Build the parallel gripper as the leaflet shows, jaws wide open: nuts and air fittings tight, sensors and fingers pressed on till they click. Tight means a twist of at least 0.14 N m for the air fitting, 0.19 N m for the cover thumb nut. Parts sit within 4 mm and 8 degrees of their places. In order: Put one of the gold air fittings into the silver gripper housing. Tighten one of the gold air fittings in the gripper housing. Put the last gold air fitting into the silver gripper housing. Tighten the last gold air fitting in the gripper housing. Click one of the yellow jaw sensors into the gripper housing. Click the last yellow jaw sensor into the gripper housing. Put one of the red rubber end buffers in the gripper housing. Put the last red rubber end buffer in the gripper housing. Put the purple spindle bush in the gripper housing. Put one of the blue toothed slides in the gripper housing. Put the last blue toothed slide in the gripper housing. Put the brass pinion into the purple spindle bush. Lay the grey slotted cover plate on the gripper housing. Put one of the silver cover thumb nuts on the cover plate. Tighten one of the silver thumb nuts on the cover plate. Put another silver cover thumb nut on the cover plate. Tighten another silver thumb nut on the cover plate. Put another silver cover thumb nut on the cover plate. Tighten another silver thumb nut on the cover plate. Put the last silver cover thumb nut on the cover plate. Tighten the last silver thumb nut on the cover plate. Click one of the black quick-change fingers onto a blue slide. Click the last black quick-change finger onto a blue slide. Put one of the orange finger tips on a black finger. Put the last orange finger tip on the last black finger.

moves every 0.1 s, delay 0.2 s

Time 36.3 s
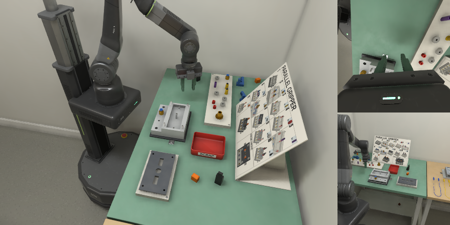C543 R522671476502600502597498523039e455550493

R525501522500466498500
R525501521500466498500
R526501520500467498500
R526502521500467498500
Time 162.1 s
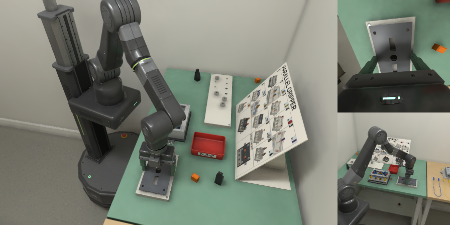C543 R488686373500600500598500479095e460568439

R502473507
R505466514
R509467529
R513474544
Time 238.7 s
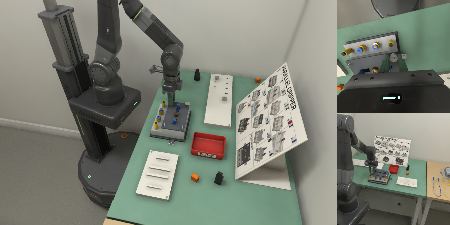C543 R501676457500600500542500591022e447548488

R499499502500558500500
R499499502500558500500
R499499502501559500500
R499499502501559500500
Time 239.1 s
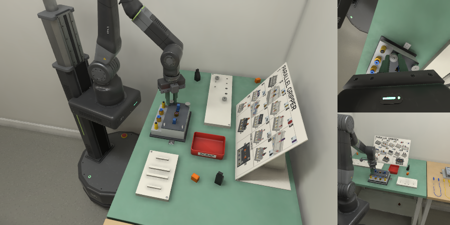C543 R500676457500600499596500526022e447548488

R500500502500558500500
R500500502500558500500
R500499501500558500500
R501499501500557499500
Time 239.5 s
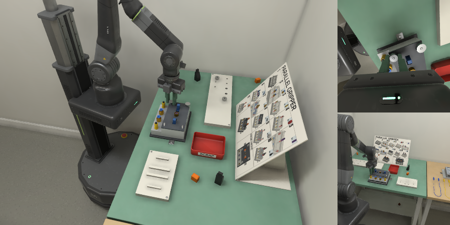C543 R500676457499600500582500442022e447548488

R501499501500548499500
R501499501500535499515
R501499501500519500507
hold
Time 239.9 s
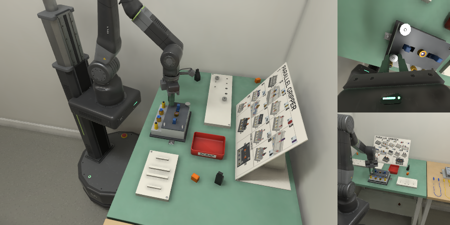C543 R500676457499600500514500401022e447548488

R501499501500501499500
R500500501500498499500
R499500500500486500500
R499500500500473500500
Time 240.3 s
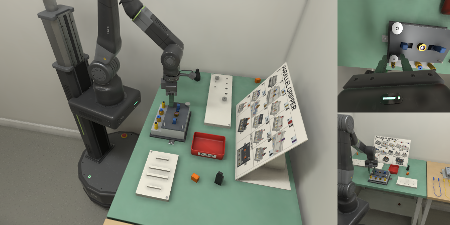C543 R500676458500600500497500400037e447548488

R500499500500459500500
R500499500500448500500
R499500500500443500500
R499500500500442500500
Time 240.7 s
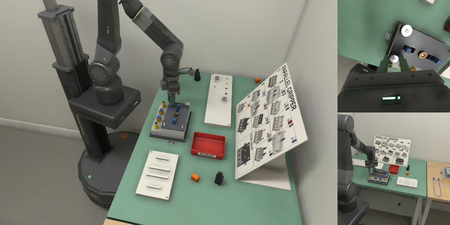C543 R500676458500600500534500406029e447548488

R499500500500443500500
R499499500500443500500
R499499500501442500500
R500500500501442500500
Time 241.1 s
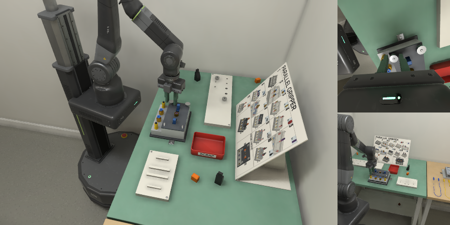C543 R500676457500600500593500465029e447548488

R500500500500443500500
R500500500500443500500
R499500500500443500500
R499500500500443500500
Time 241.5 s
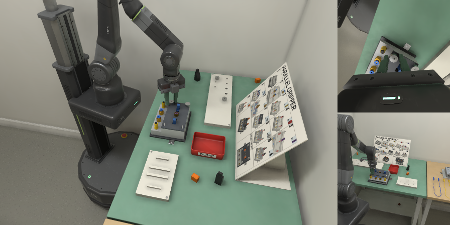C543 R500676457500600500588500548029e447548488

R499499501500442500500
R500499500500442500500
R500499500500443500500
R499500500500443500500
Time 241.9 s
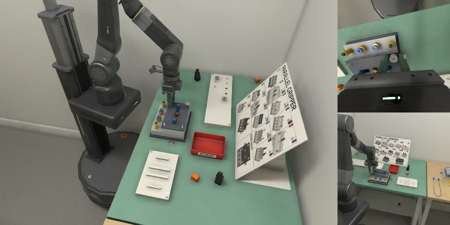C543 R500676458500600500520500598029e447548488

R499500500500442500500
R499500500500442500500
R500499500500443500500
R500500500500443500500
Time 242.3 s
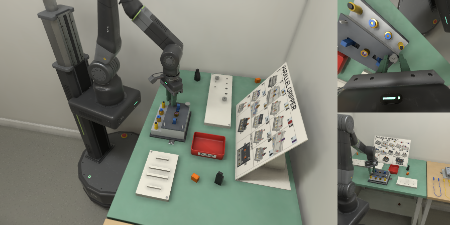C543 R500676458500600500438500579029e447548488

R500500500500443500500
R499500500500444500500
R499499500500453500500
R499499500500465500471
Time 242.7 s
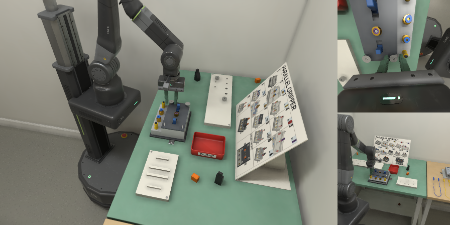C543 R500676457500600500400500504029e447548488

R500500500500481500500
hold
hold
hold
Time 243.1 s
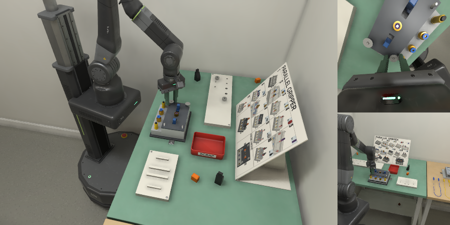C543 R500676457499600500412499453029e447548488

hold
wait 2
R499499501500512499500
R499499501500527499500
R499499501500540500500
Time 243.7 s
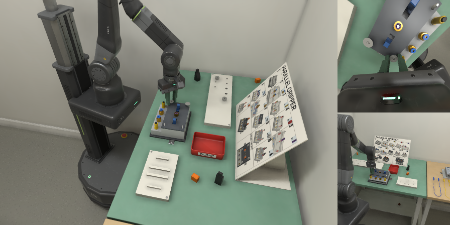C543 R500676457499600500412499453022e447548488

R499499501501550500500
R499500501501555500500
R499500501500556500500
R499500501500555500500
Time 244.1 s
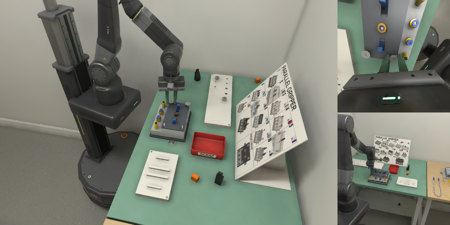C543 R500676457500600500400500506022e447548488

R499500501500555500500
R499500501500555500500
R499499501500555500500
R499499501500555500500
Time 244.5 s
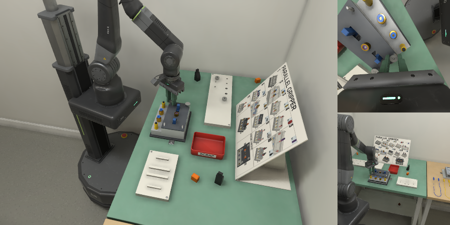C543 R500676457500600500438500578022e447548488

R499499501500555500500
R499499501500556500500
R499499501500556500500
R499499501500555500500
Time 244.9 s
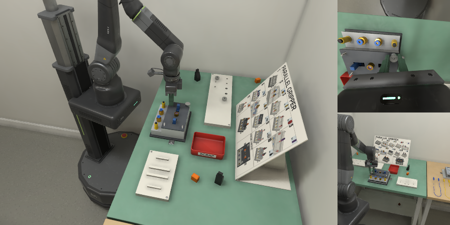C543 R500676457500600500515500599022e447548488

R499499501500555500500
R499499501500555500500
R499499501500555500500
R500499501500555500500
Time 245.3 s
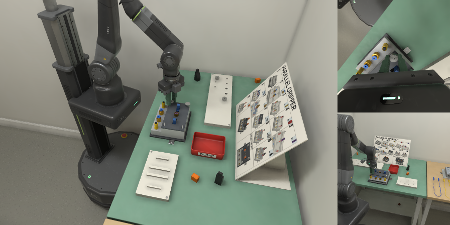C543 R500676457500600500584500555022e447548487

R500499501500555500500
R500499501500556500500
R500499501500554500500
R499500500500483500500
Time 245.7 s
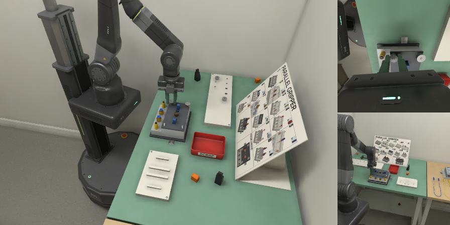C543 R500676457500600500597500476022e448548487

hold
hold
hold
hold
